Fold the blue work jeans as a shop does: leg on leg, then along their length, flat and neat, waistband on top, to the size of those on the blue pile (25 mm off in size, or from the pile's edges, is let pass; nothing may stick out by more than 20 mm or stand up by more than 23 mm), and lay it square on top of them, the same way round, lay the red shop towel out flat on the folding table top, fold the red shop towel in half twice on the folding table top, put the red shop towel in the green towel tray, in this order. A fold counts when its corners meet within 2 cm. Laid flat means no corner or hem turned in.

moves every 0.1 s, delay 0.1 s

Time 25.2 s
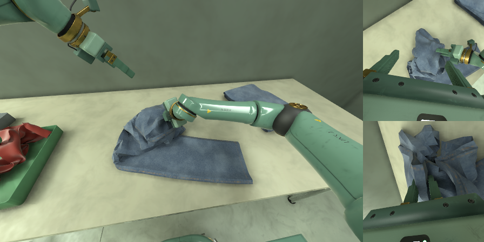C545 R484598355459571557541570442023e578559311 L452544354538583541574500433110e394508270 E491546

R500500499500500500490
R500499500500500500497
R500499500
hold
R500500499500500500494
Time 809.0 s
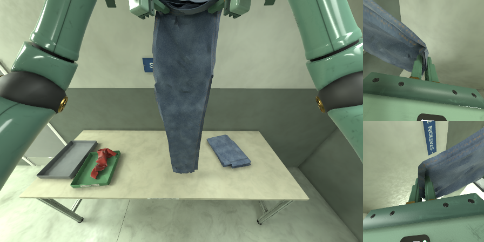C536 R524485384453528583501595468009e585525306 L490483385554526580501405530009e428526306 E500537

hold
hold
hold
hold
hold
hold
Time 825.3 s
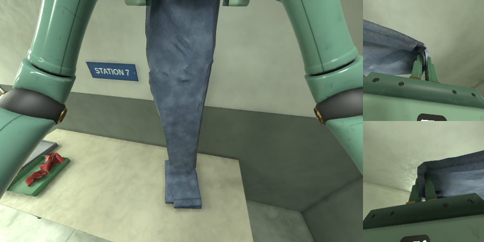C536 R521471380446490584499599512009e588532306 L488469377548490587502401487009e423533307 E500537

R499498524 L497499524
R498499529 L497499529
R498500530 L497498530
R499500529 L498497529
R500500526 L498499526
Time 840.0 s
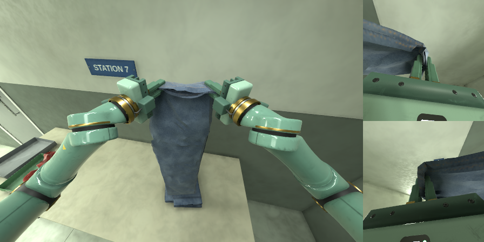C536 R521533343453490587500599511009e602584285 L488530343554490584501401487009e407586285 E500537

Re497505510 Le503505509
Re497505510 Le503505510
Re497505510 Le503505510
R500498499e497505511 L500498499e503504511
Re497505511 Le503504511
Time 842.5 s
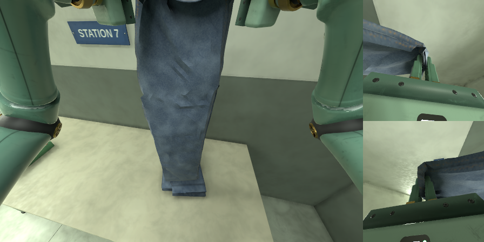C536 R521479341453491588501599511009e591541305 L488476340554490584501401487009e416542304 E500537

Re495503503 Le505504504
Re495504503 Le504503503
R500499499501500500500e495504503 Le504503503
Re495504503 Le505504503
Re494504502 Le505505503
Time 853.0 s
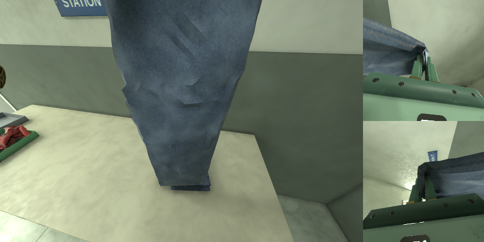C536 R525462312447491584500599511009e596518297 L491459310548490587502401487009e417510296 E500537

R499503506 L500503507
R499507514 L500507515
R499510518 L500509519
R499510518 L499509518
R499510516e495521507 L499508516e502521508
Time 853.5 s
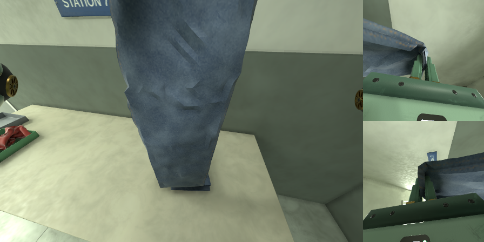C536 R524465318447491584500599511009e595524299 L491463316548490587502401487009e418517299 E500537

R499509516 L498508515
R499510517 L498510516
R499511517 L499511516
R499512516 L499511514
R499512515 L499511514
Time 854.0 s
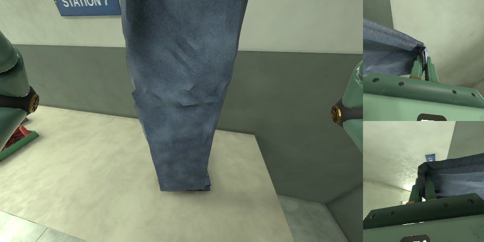C536 R523471328446491584500599511009e594534302 L490468325548490587502401487009e418527301 E500537

R499512514 L499512514
R499512514 L499512515
R500512514500500500500e496517502 L499512515500500499500
R500512513 L499513514
R500513513 L499512514500499500500
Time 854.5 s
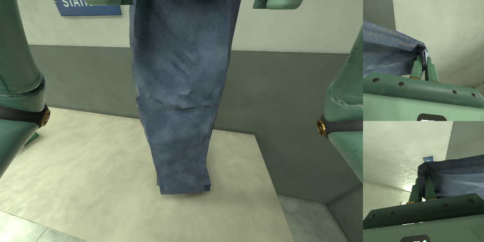C536 R523478336446491584500599510009e592543303 L490475334548490587501401488009e416536302 E500537

R500513514500500500500 L499511514
R501513515 L500513513500500500500
R501513515499500500500 L500514512
R500513514 L499514513500500500500
R499512513 L499514514
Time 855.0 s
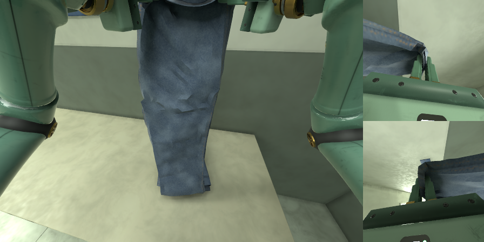C536 R523485344446492584500600509009e592551302 L489482341548491587501401489009e415544302 E500537

R499512513 L499513514500500500500
R499513513 L499512514
R498513513500500500500e495515498 L499513514
R499513513 L499513513500500500500e501516497
R500513513 L499513514
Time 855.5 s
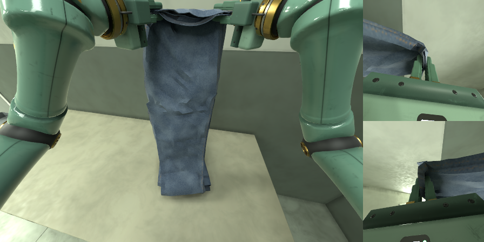C536 R522493352446493584500600509009e591559301 L489491350548491587501401489009e414552301 E500537

R500513513499500500500 L500513514
R500513514 L500514514
R498512512 L499512513500500499500
R499507507 L499507507
L499502501500500500500
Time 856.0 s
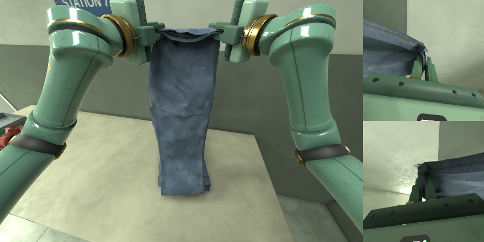C536 R522501360446494584500600508009e590564300 L488498357548492587501400490009e414558300 E500537

hold
R500499498
hold
hold
hold
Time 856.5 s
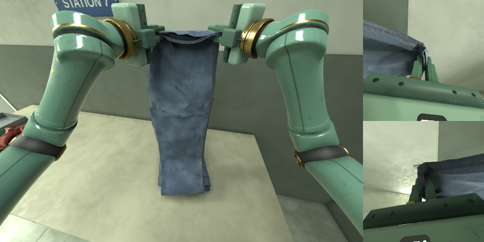C536 R522501360446494584500600508009e590564300 L488499358548492588501400490009e414558300 E500537

hold
hold
hold
hold
hold
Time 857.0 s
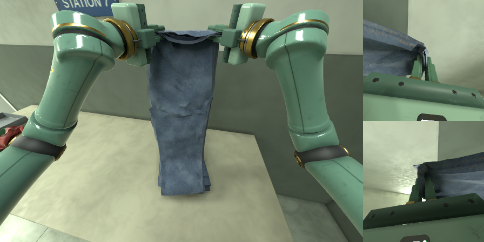C536 R522501360446493584500600508009e590564300 L488499358548492588501400490009e414558300 E500537

hold
hold
hold
hold
hold
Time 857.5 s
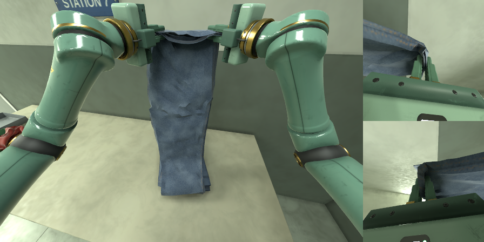C536 R522501360446493584500600508009e590564300 L488499358548492588501400490009e414558300 E500537

hold
hold
hold
hold
hold
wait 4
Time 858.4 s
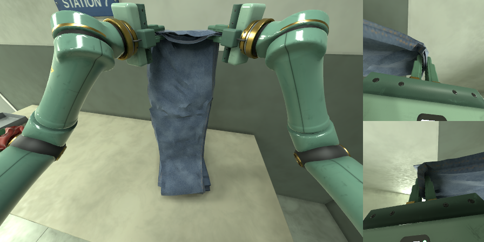C536 R522501360446493584500600508009e590564300 L488499358548492588501400490009e414558300 E500537

hold
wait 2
R500493494 L501492494
R500487490 L502486490501500500500
R500483488 L501482487
R500483488501500500500 L500482487
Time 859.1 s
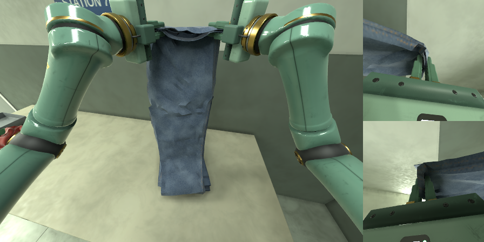C536 R522498357446493584500600508009e591561301 L489495355548492587501400490009e414555301 E500537

R500482489 L500482488501500500500
R501482489501500501500 L500483489
R501482489 L500482489
R501483490501500500500e497488504 L499482489501500500500
R501482490 L499482489
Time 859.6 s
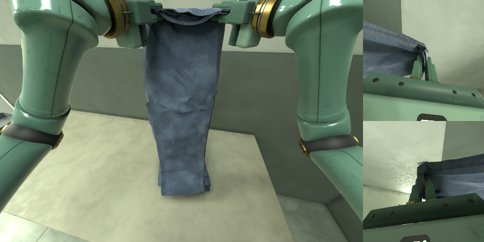C536 R522489352446492584499600509009e590554303 L489486349548491587501401489009e415547302 E500537

R501482490 L499483490
R502482488501500500500 L500483490501500500500
R502482488 L501483490
R501481489 L501482490
R500481490501500500500 L501482490501500500500
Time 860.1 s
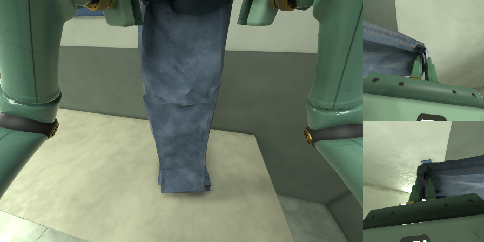C536 R523479347446492584500600510009e590545304 L489477345548491587501401489009e417539303 E500537

R500481490 L500481489
R500482489 L500481489
R501482490501500500500 L501481490501500500500
R502482491 L501481491
R502481492501500501500e495487501 L501480491
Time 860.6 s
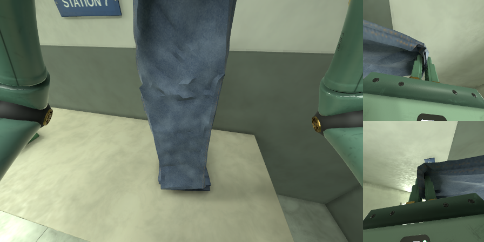C536 R523470342446491584500599510009e590536304 L489468340548490587501401488009e418530303 E500537

R501482492 L501482490502500500500
R500488495501500500500 L500488493
hold
R500499499501500500500
hold
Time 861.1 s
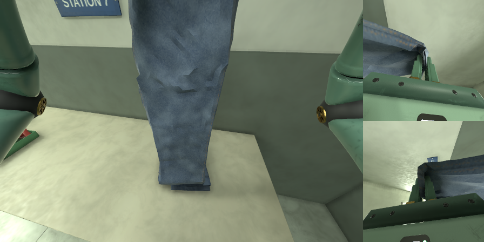C536 R523464340446490584499599511009e588532304 L490462337548489587502401487009e419526302 E500537

hold
hold
hold
hold
hold
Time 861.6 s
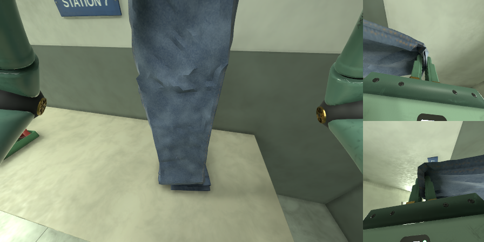C536 R523464340446490584499599511009e589532304 L490462337548489587501401487009e419526302 E500537

hold
hold
hold
hold
hold
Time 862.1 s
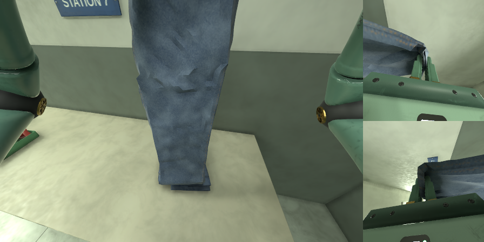C536 R523464340446490584499599511009e589532304 L490462337548489587501401487009e419526302 E500537

hold
hold
hold
hold
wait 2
R500505504 L499504505
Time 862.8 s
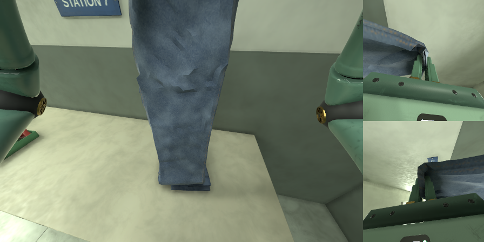C536 R523464340446490584499599511009e589532304 L490462337548489587501401487009e419526302 E500537

R500511509500500500500 L499510511500500500500
R499515513 L499513514
R499515514 L500513513
R500514513500500500500 L500513512500500499500
R500513513 L500512512
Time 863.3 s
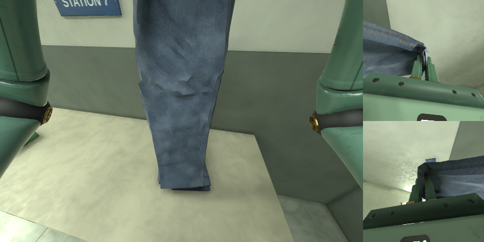C536 R523472346446491584499599511009e589540304 L489469344548490587501401488009e418533303 E500537

R500513513 L500512512500499500500
R499514513499500500500 L500513513
R499513513 L499513514500500500500e501515501
R498513513 L498513514
R498513513 L498513513500500500500
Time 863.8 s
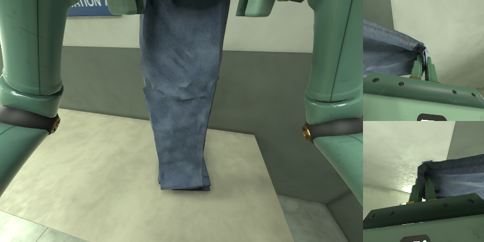C536 R523479354446492584499600509009e588547304 L489476352548490587501401488009e418540303 E500537

R498513513 L498513513
R499513512500501500500 L499513512500500500500
R499513512 L499513512500500500500
R499513513499500500500e495512500 L499513513
R499512513 L499513513500500500500
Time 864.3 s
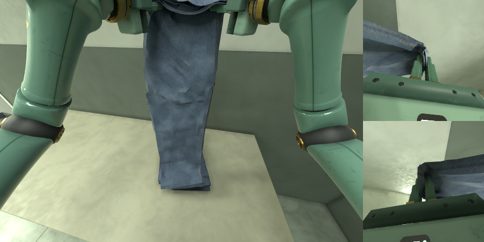C536 R522487362446493584500600509009e587553304 L488484359548491587501401489009e417547303 E500537

R499513513 L499513514
R499513513 L499512513500500499500
R499513513 L499513513
R499512513500500500500 L499512513500500500500
R499513513 L499512514
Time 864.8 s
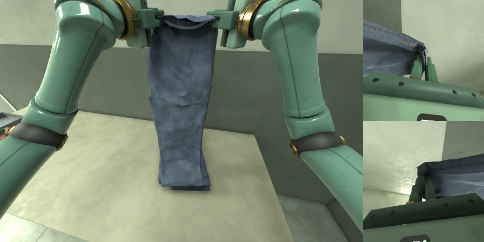C536 R521494369446493584500600508009e586558303 L488492367548492587501400491009e417552302 E500537

R499514514 L499512514500500500500
R499514513500500500500 L500513514
R500515513499500500500 L499513514
R500514513 L499513513500500500500
R499513513 L499513513
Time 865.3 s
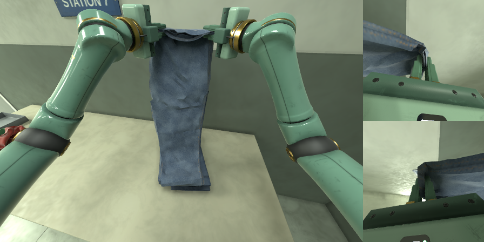C536 R521502377446494584500600507009e585562303 L487499375548493588501400491009e417556301 E500537

R499513513 L499513514
R500513512 L499511513
R501508507 L500507507
hold
hold
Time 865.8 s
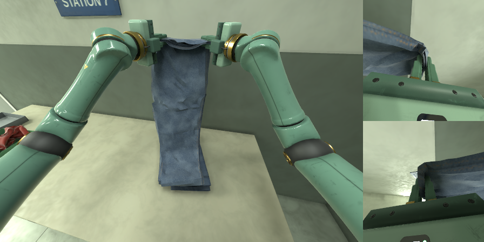C536 R520508382446494584500600507009e584564302 L487504381548493587501400492009e417558301 E500537

L500498498
hold
hold
hold
R500499498500500500500
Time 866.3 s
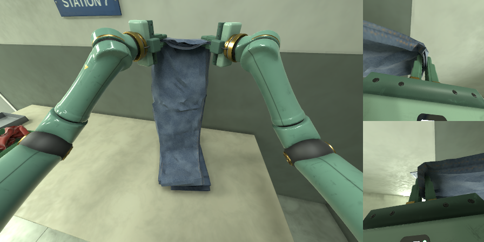C536 R520508382446494584500600507009e584564302 L487504381548493588501400492009e417558301 E500537

hold
R500499499
hold
hold
hold
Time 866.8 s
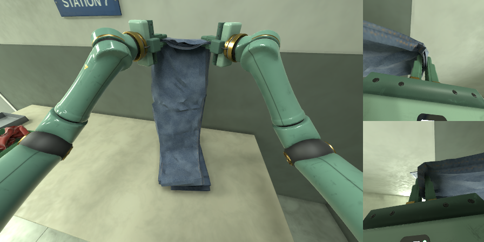C536 R520508382446495584500600506009e584564302 L487504380548493588501400492009e417558301 E500537

hold
hold
hold
hold
hold
